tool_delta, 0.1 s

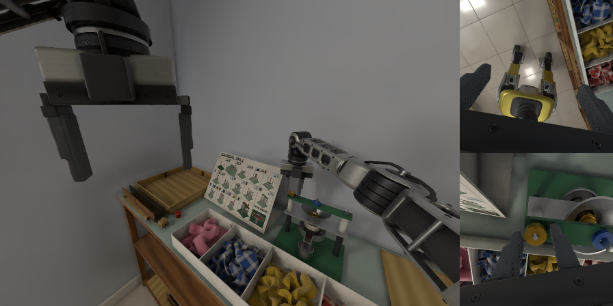R 254 330 543, 0 100 0, 95 0 -32, 35. L -118 73 185, 0 100 0, 96 0 29, 110. Base. Camera 1388, 0 30 95, 100 0 0

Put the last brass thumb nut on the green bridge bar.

R495515474500500501500 L500500500 B500500500
